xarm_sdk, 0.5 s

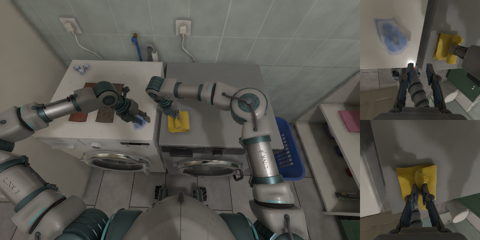R 504 34 905, 1 -31 -95, 8 -95 31, 8. L 451 178 949, 7 -37 -93, 15 -91 38, 30. Base. Head 2 61. Camera 121 6 1558, 49 1 -87, 3 -100 0
right.set_servo_cartesian([504.4, 34.2, 905.1, 161.8, 0.7, 4.6])
right.set_gripper_position(74)
left.set_servo_cartesian([451.2, 177.6, 948.6, 157.8, -0.3, 9.6])
left.set_gripper_position(268)
base.move(0.0, 0.0, 0.0)
head.move(1.7, 60.6)

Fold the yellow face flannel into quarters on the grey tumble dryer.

right.set_servo_cartesian([503.6, 41.9, 896.3, 160.2, 0.3, 4.6])
left.set_servo_cartesian([451.1, 177.1, 948.7, 157.8, -0.3, 9.5])
base.move(0.1, 0.0, 0.0)
